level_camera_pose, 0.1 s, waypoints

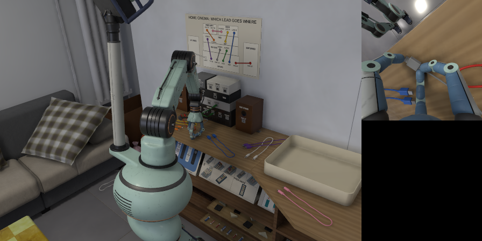R 17 918 1588, -8 97 -23, 32 24 92, 26, tips 0 -48 142, 7 1 135, -8 1 135. Base. Camera 923, -3 45 89, 100 7 0
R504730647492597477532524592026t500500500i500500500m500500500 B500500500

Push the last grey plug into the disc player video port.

R504726647492597477533524591011i489498494m510499494
